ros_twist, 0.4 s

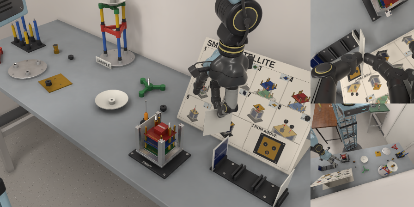R 420 -476 219, 5 4 -100, 77 64 7, 0, tips 0 -10 175, 30 95 176, 0 10 177, -30 103 173. Base. Camera -328 -622 774, 74 33 -59, 41 -91 0

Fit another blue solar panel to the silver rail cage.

twist: {linear: {x: 0.023, y: 0.191, z: 0.050}, angular: {x: -0.02, y: 0.01, z: -1.26}}
gripper: {position: 0.000}
thumb: {thumb_x: 0.000, thumb_y: 0.000, thumb_z: 0.000}
index: {index_x: 0.000, index_y: 0.000, index_z: 0.000}
middle: {middle_x: 0.000, middle_y: 0.000, middle_z: 0.000}
ring: {ring_x: 0.000, ring_y: 0.000, ring_z: 0.000}
cmd_vel: {linear: {x: 0.000, y: 0.000}, angular: {z: 0.000}}
